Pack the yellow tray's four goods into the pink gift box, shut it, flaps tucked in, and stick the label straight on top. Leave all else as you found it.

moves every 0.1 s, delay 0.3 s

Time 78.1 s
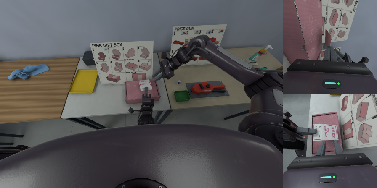C561 R520623347437577492489501599028e609567294 L508628333502509600499400509000e448619218

hold
L498500499
L498500500
hold
hold
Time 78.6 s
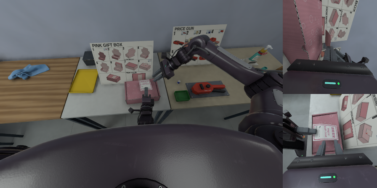C561 R520623347437577492489501599028e609567294 L508628333502509600499400509000e447619218

hold
L498509498
R498501498 L497518497499501499500
R489507497 L498517496496501499500
R480515496501499500500 L498513496491501499500
R475520497 L498511496488501498500
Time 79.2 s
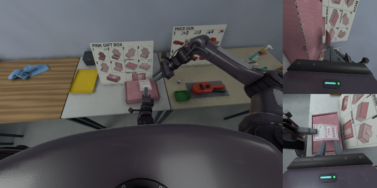C561 R520623347437577492489501599028e608567294 L507631333502510599499400510000e447619217

R475521497500499500500 L499510496487500498500
R478521497500498500500 L500507497488500499500
R484518497 L500503498491500499500
R490514497 L499502498
R495511498 L499500498499500500500
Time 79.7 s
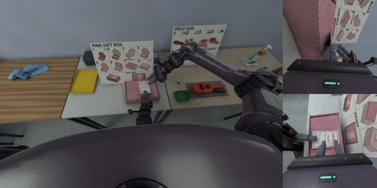C561 R509633346437577491487501599028e602573298 L507638331504528596496404528000e449619215

R498509498
R499508498
hold
R500504499
hold
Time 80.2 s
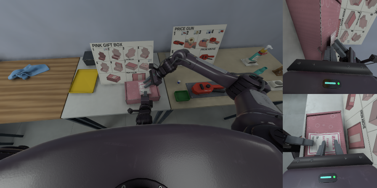C561 R505640345436577491486500599028e599575298 L507639331504534594496406534000e449618214

hold
L499500499500500500500
hold
hold
hold
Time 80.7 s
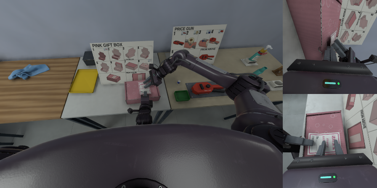C561 R505640346436576491486500599028e599576298 L507640331504534594496406535000e450619215

L499499499500500500514
L499499499500500500510
hold
hold
hold
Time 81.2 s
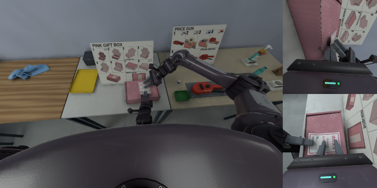C561 R505640346436576491486500599028e599576299 L507640331504534594496406535000e450619215

hold
L499501496
L500497489
R500502497 L500494482500500500500
R501499492 L500491480
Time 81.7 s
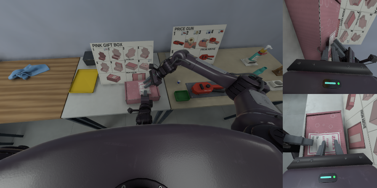C561 R505640346436576491486500599028e599576299 L507639331504534594496406534009e449619215

R502496488 L500491484e494498495
R501496492501500499500 L500494491e488504512
Le484507524
Le484507528
Le485506530
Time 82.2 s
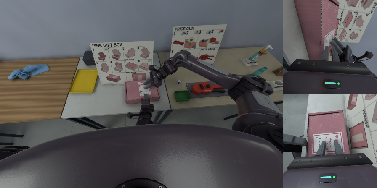C561 R506639343437577491486500599028e601576297 L507635323504534594496406534010e447617210

Le487505530
R500498494 L499497493500500500530e490502521
R501499485 L499490482e494500504
R502501481 L498484474
R502502485 L498482471
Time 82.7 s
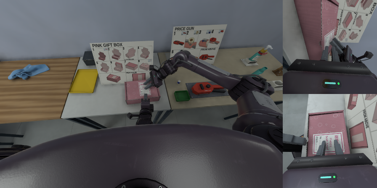C561 R506639342437577491486500599028e602575296 L507635322504534594496406534010e438621226

R500504491 L498484473
R499507496 L497487479e498499494
R499507498 L497491487e498500502
L498496495e499500503
hold
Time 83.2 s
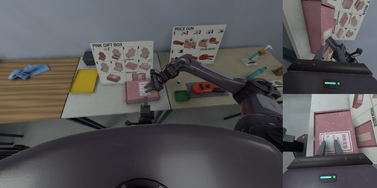C561 R507640336437577492486499599028e605576293 L507627309504534594496406534040e436620221

L499500500
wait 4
L499499500
hold
hold
R500496500498500499500
R501485501497500499523
R507473502
